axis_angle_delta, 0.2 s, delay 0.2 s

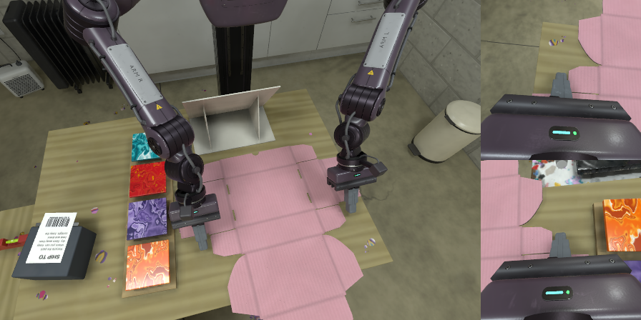R 741 -258 25, 64 1 -76, 1 -100 0, 0. L 735 144 25, 64 1 -77, 1 -100 0, 0. Base. Camera 889 -203 668, -49 12 -86, 22 97 1

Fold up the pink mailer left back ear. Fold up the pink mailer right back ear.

right position: -0.1 0.3 -0.8; gripper: 0.0
left position: 0.0 -0.3 -0.8; gripper: 0.0
base: 0.0 0.0 0.0
